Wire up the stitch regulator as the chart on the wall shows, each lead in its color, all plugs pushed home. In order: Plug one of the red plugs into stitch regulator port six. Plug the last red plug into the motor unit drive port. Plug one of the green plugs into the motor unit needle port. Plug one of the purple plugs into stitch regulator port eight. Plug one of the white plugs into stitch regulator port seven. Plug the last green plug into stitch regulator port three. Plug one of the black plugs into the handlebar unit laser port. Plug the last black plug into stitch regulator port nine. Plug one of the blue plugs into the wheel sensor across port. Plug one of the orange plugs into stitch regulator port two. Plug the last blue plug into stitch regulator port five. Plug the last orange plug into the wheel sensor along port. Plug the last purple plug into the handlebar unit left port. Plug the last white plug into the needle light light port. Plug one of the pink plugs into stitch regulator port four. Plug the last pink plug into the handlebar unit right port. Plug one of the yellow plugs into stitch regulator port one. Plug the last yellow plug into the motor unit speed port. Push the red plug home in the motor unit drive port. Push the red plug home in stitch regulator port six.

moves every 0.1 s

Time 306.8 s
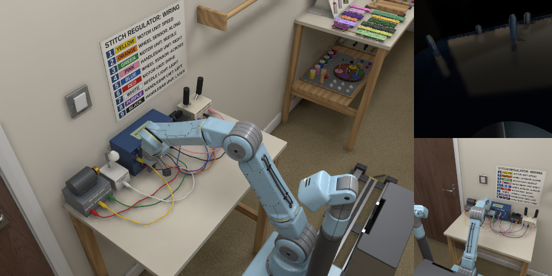C542 R445767499482598513560500580012e525694459

hold
R501500501500500500488
R501500502
hold
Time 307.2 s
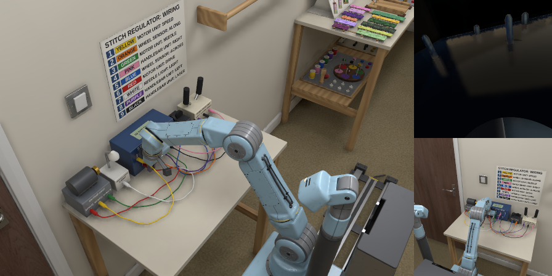C542 R446767500482598513560500580006e525694460

R499500501
hold
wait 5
R498500502
R497500503
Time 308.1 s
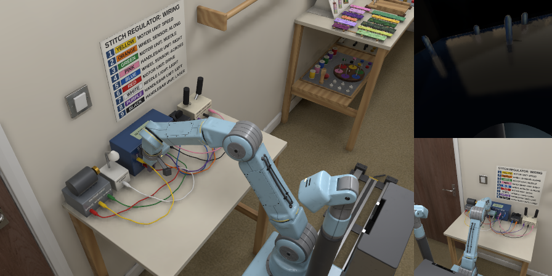C542 R446767500483598513560500580006e525694460

hold
R497500503501500501500
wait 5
R498500502
hold
R499500501
R500500500
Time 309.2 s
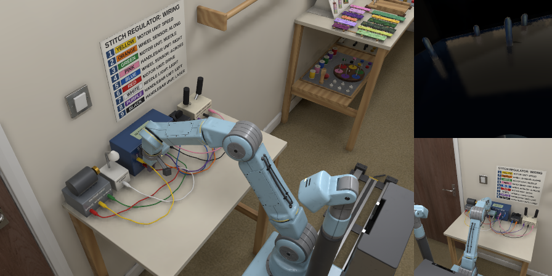C542 R445767500483598513560500580006e525694460

hold
hold
hold
R500500500500500500514
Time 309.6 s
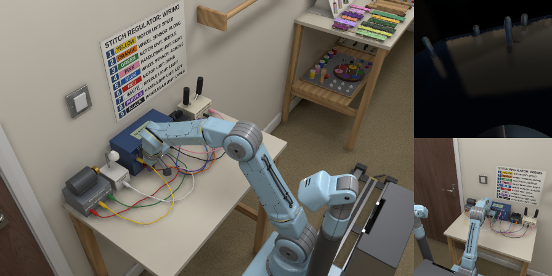C542 R445767500482597514560500580006e525694460

R500500499500500500505
hold
hold
hold
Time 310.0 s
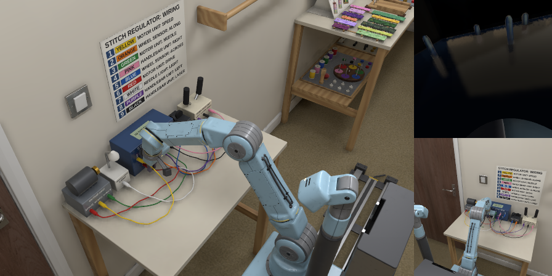C542 R445767500482597514560500580011e525694459

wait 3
R501498500
R501496499
R502493499
R502490498
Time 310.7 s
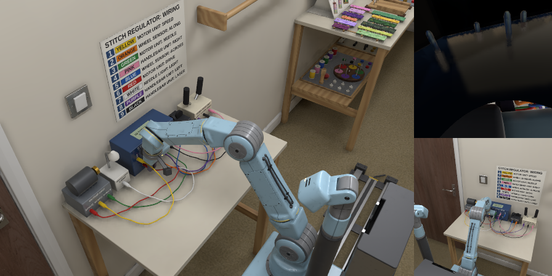C542 R446766500482597514560500580011e526693459

R503487498
R503485497
R504483497
R504482497
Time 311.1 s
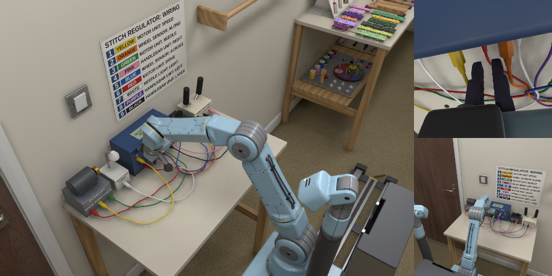C542 R447759498482597514560500580011e529692457

R504482498
R503484498
R502486498
R502489498
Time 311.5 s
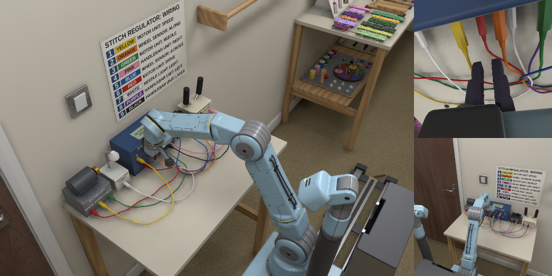C542 R449752497482597514560500580011e531690456

R501492499
R501495499
hold
hold
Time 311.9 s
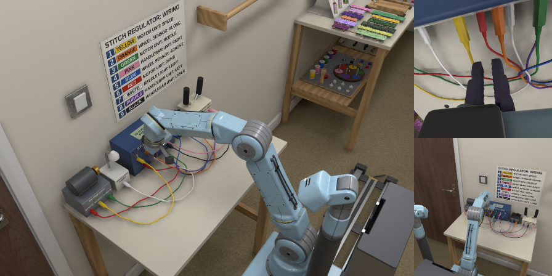C542 R449749497482597514560500580011e531690455

hold
R502498498500500500540
R506496495500500500540
R510491491500500500540
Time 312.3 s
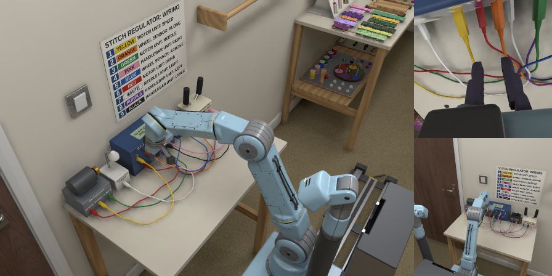C542 R451748495482597514560500580029e533689454

R513487488500500500540
R519485483500500500537
R523486478
R528490472
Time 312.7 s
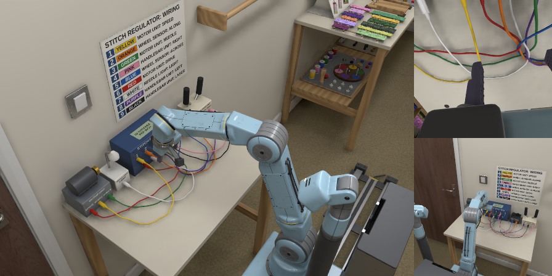C542 R459742487482597514560500580072e541684448

R530495468
R530498466
R529499464
R528499463
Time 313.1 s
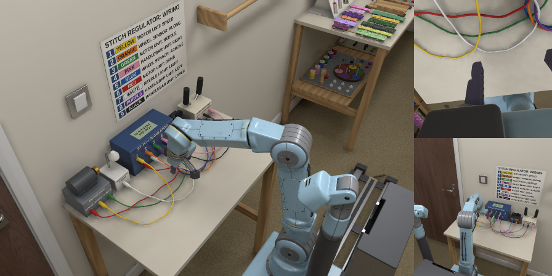C542 R472741471482597514560500580072e555679438

R528499463
R526499465
R522500468
R517499474
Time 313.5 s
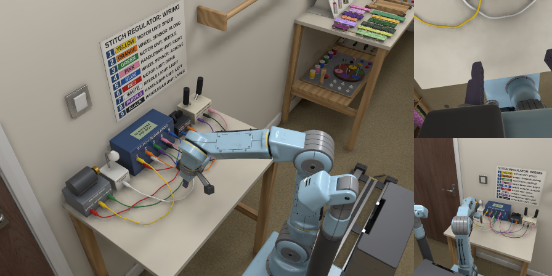C542 R482741457482597514561500580072e568678429

R513499479
R509500486
R505500492
R503500496
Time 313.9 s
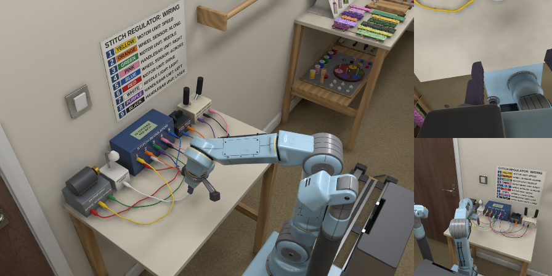C542 R486741451482597514560500580072e573678426

hold
hold
hold
hold
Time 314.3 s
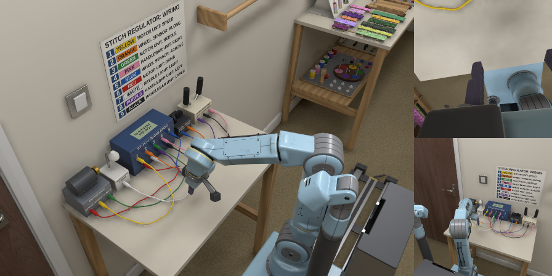C542 R486741451482597514560500580072e574678426

hold
hold
hold
hold
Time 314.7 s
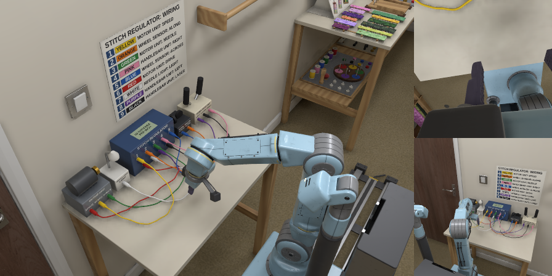C542 R486741451482597514560500580072e574678426

done
